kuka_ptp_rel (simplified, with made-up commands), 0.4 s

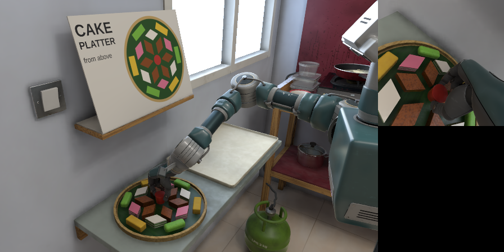R joints 94 25 -113 99 -129 71 -78, 593 -31 48, 0 0 -100, 97 -26 0, 17, tips 15 24 124, 15 69 126, 6 44 64, -10 43 57, -22 42 52. Torso joints 627. Base. Camera 238 673 666, 31 -85 -42, -94 -34 1

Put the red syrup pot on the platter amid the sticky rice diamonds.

PTP_REL {A1 -1.14, A2 -0.29, A3 -0.53, A4 -0.85, A5 -0.91, A6 -0.95, A7 0.04}
GRIP(2.4)
